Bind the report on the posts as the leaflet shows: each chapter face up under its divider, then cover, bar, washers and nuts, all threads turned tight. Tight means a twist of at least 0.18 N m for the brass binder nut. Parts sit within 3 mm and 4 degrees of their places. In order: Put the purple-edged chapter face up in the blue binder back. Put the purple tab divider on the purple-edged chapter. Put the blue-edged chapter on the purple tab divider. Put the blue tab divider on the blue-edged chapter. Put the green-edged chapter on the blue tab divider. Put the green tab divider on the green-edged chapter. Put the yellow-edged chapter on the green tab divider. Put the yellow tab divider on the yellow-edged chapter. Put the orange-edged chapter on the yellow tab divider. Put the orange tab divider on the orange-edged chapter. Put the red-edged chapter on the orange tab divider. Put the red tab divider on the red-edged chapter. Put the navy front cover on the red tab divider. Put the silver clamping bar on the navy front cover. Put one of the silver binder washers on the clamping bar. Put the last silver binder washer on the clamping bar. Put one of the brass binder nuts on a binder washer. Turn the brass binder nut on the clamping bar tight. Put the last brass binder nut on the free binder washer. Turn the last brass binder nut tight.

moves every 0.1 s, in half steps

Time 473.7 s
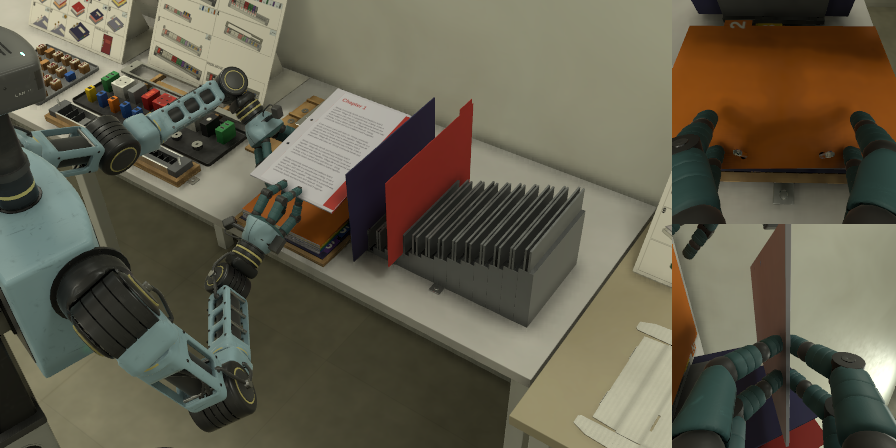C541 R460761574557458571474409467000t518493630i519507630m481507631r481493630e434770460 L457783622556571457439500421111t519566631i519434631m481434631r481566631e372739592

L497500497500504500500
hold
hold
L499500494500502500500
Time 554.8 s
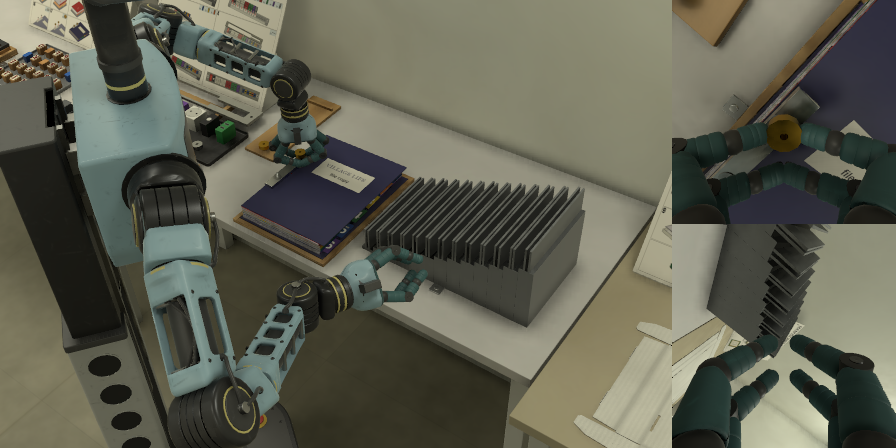C541 R515755512587514548478424561009t519487631i519513631m481513631r481487631e444723417 L461786627501600500600499501017t519517607i519483607m481495607r481505607e392711652

L493500496
hold
hold
hold
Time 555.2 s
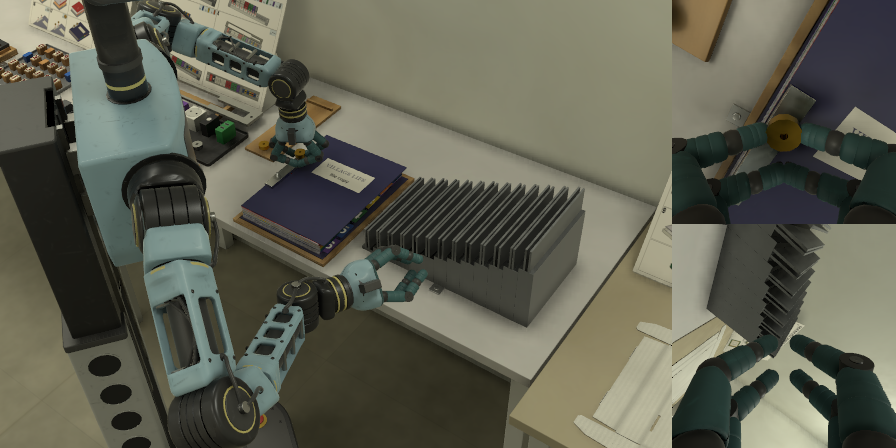C541 R515755512587514548478424561009t519487631i519513631m481513631r481487631e444723417 L461786627501600500599499487018t519517607i519483607m481495607r481505607e392710653

Lt500491494i500515490m500512489r500488489
Lt500497498i500505497m500505497r500495497
Lt500501500i500499500m500499500r500501500
Lt500503500i500497500m500497500r500503500
Lt500505500i500495500m500495499r500505499
Lt500508502i500492502m500484500r500516500
Lt500507503i500493503m500484501r500515501
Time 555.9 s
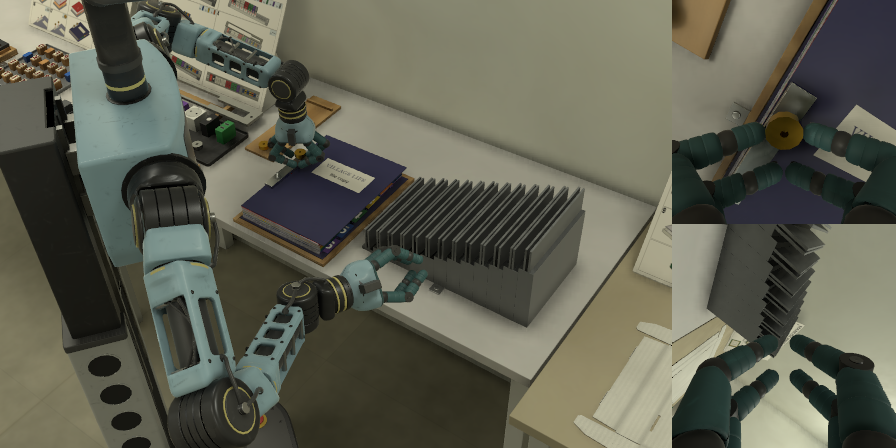C541 R515755512587514548479424561009t519487631i519513631m481513631r481487631e444723417 L461786626501600500599499487028t519522608i519478608m481489608r481511608e392710652

Lt500502501i500497501r500513501
Li500501500
hold
L500498500500492500500
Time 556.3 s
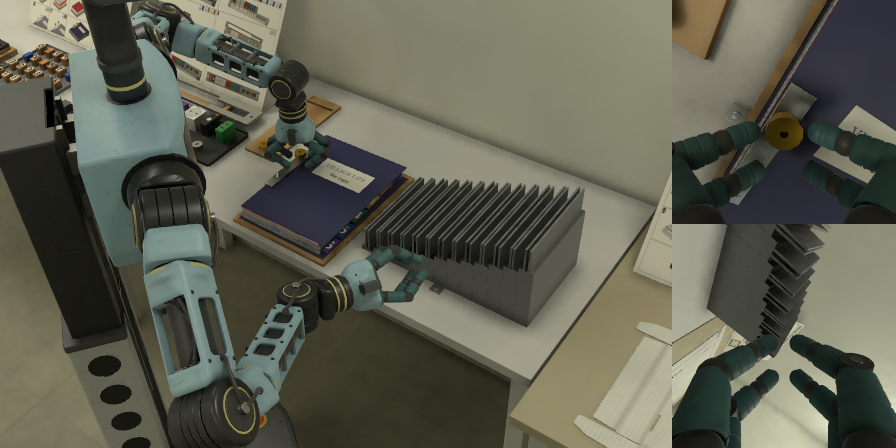C541 R515755512587514548478424561009t519487631i519513631m481513631r481487631e444723417 L461786626501600500599499488033t519525609i519475609m481477609r481524609e392710652

L506496501500452500500
L513494503500406500500
L518496506500370500500
L521496510500354500500
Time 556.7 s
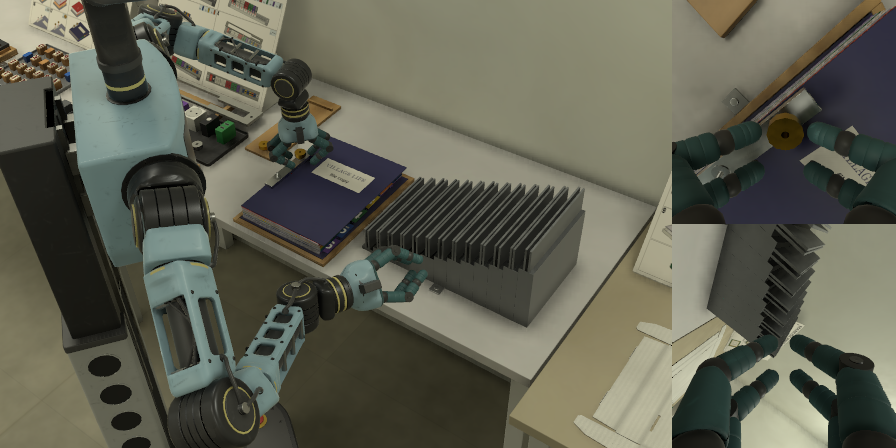C541 R515755512587514548479424561009t519487631i519513631m481513631r481487631e444723417 L463785627501600500596499528032t519524609i519476609m481476609r481524609e392712652

L517498512500348500500
L516498515500348500500e503530487
L509500520500348500500e499526488
L505500521500348500500e495524489
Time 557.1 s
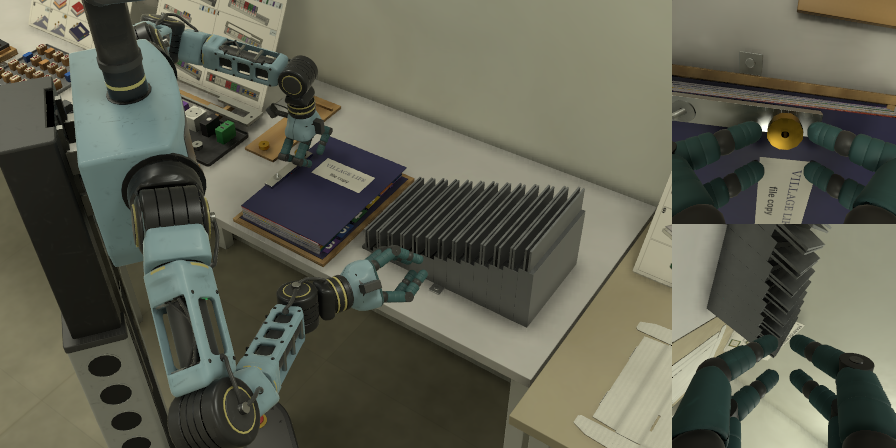C541 R515755512587514548478424561009t519487631i519513631m481513631r481487631e444723417 L466785629500600500542500591032t519524609i519476609m481476609r481524609e393716650

L499500523500348500500
L497500523500348500500
L490500521500348500500
L486498520500348500500
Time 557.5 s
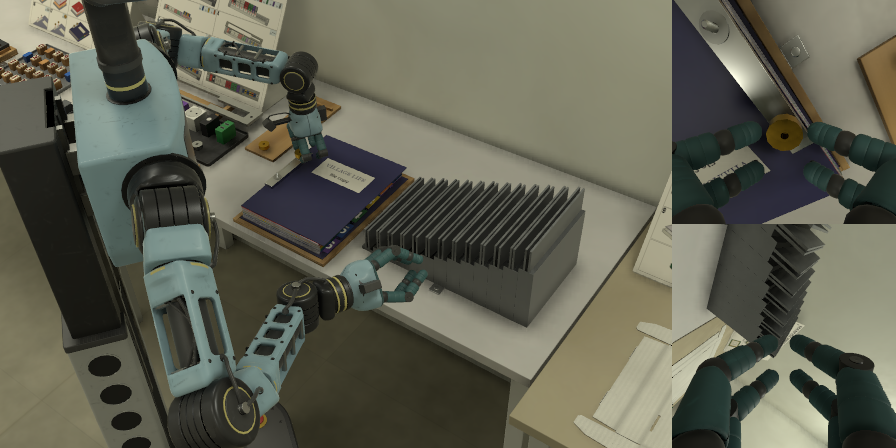C541 R515755512587514548479424561009t519487631i519513631m481513631r481487631e444723417 L465785633500600500459500591032t519524609i519476609m481476609r481524609e391718649

L481498517500348500500
L478498513500348500500
L477500507500348500500e474516488
L476500504500348500500e473522482
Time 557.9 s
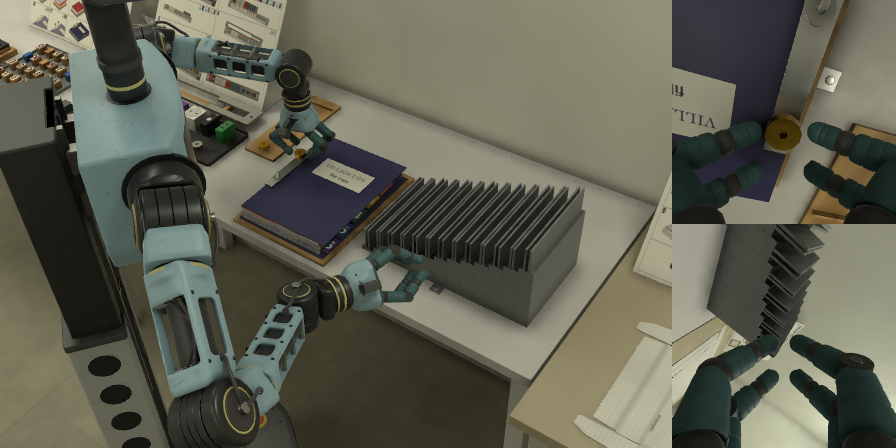C541 R515755512587514548478424561009t519487631i519513631m481513631r481487631e444723417 L463785636500600500404500528032t519524609i519476609m481476609r481524609e388719648

L475500498500348500500
L474498494500348500500
L476500487500348502500
L480500484500348502500
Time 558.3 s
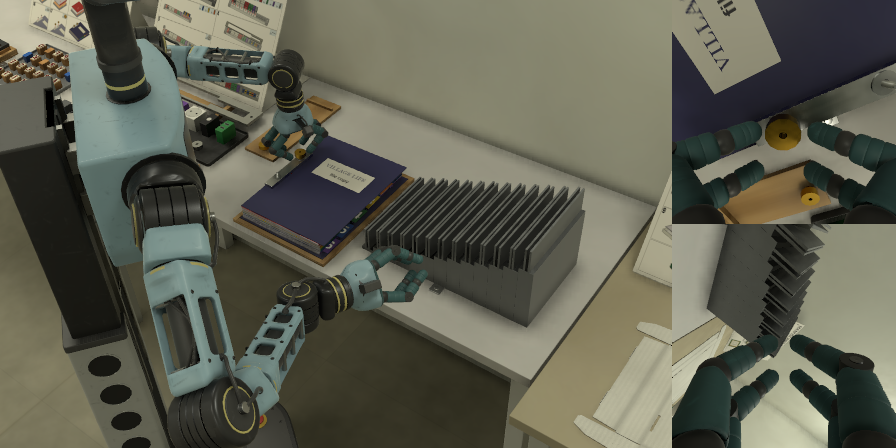C541 R515755512587514548478424561009t519487631i519513631m481513631r481487631e444723417 L459785635501600500416500446032t519524609i519476609m481476609r481524609e383724644

L483500481500346502500
L489500478502346500500
L492500475502348500500
L496500474500348500500
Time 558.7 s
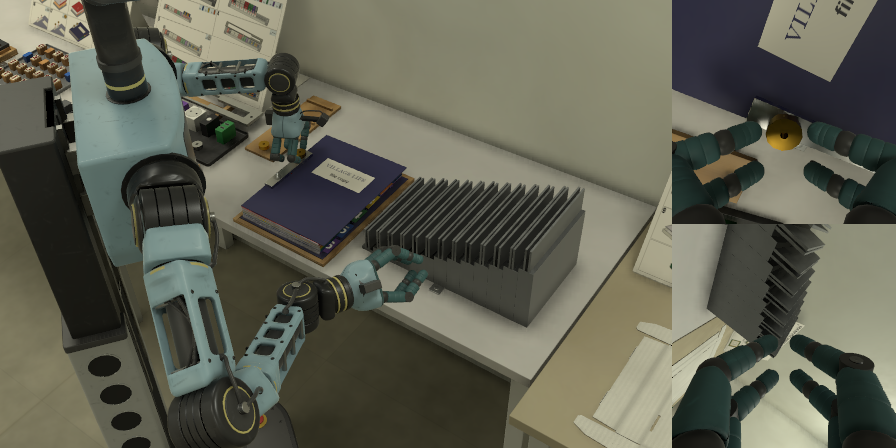C541 R515755512587514548479424561009t519487631i519513631m481513631r481487631e444723417 L457785632500600500487500401032t519524609i519476609m481476609r481524609e380733636

L502500475500348500500
L507500476500348500500
L513500478500348502500
L514498482500356502500
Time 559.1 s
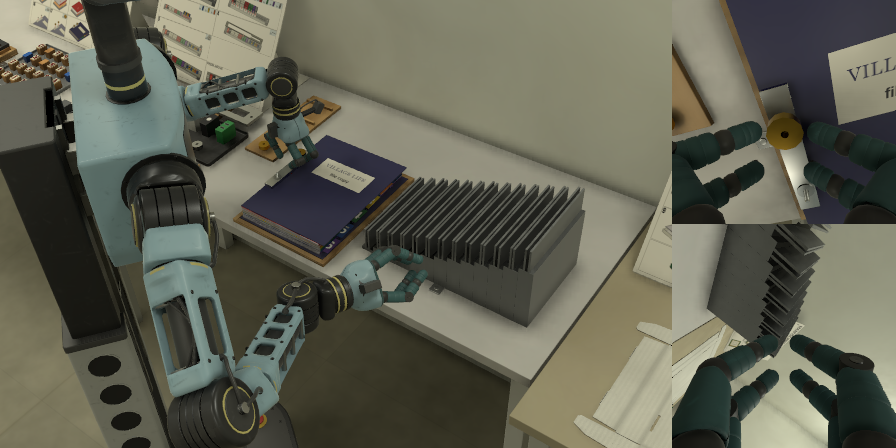C541 R515755512587514548479424561009t519487631i519513631m481513631r481487631e444723417 L458786628501600500566499425032t519524609i519476609m481476609r481524609e382744624

L511498487500396502500
L506498492502442500500t500495500i500505500m500505500r500495500
L501500498502478500500
Lt500495500i500505500
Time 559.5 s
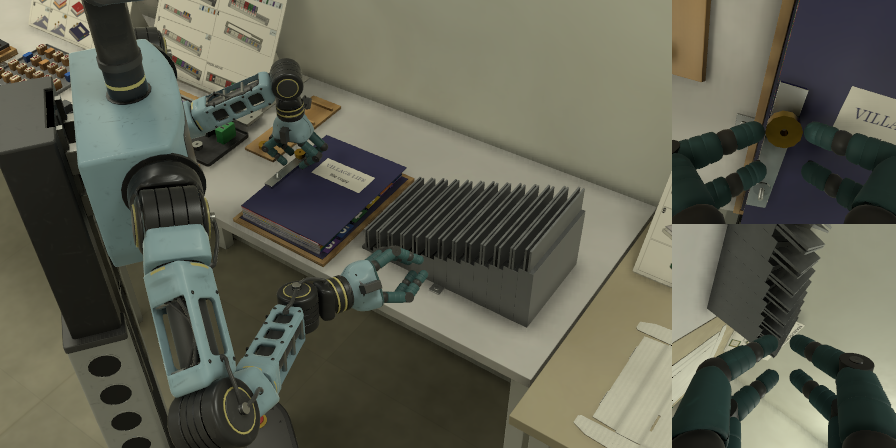C541 R515755511587514548479424561009t519487631i519513631m481513631r481487631e444723417 L460785627500600500593500462025t519521609i519479609m481479609r481521609e386749616

L498500500t500495500i500505500m500505500r500496500
Lt500501500i500505500m500505500r500496500
Lt500498499i500504498m500503499r500497499
Lt500493495i500511492m500509494r500491494
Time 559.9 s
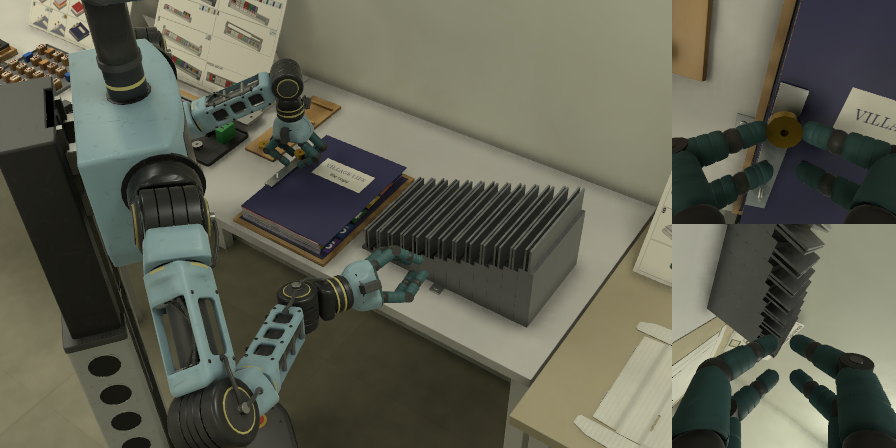C541 R515755511587514548479424561009t519487631i519513631m481513631r481487631e444723417 L459785627500600500593500463021t519520609i519482610m481484609r481517608e386749616

Lt500488492i500516487m500514489r500486489
L498500500500508500500t500491494i500512491m500509493r500491493
L493498504500546500500t500494496i500509494m500501499r500498499
L486498510500592500500t500495498i500508495m500495504r500504504e476466557
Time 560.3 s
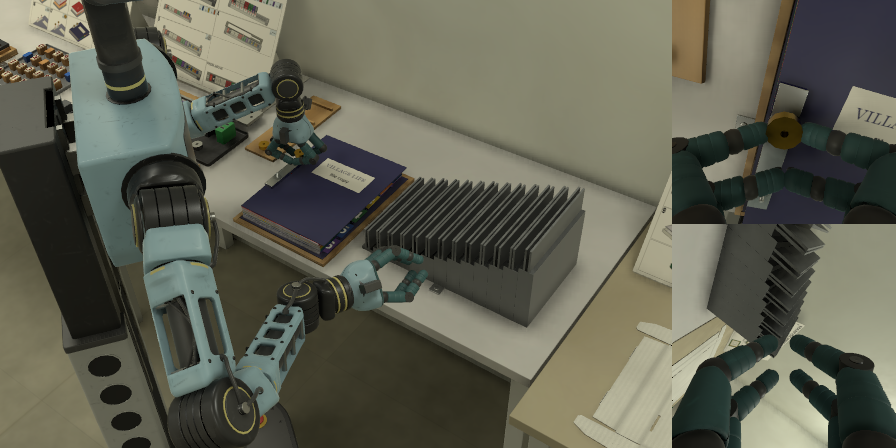C541 R515755512587514548479424561009t519487631i519513631m481513631r481487631e444723417 L459786627500600500590500457018t519518608i519483608m481493601r481507601e386749617

L483498514500626500500t500496498i500507495m500495504r500505504e471450577
L484498518500642500500i500508495r500503503e472440581
L489498521500646500500t500495497m500499500r500501500e479436577
L493498522498648500500t500494497i500510494m500501499r500499499e486434573
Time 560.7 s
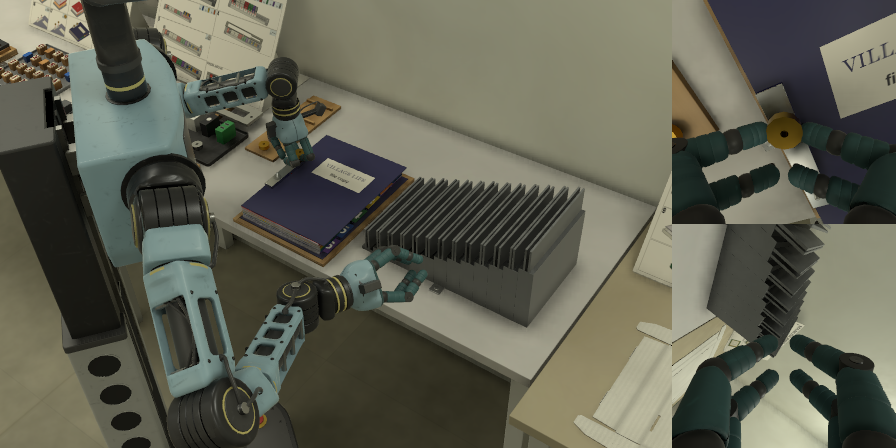C541 R515755512587514548478424561009t519487631i519513631m481513631r481487631e444723417 L457786630500600501538501408019t519518608i519483608m481489605r481511605e381740629

L497498523498648500500
L501498522498648500500t500493497i500512494m500504499r500497499
L507498521500646500500m500503499
L512498518500646500500
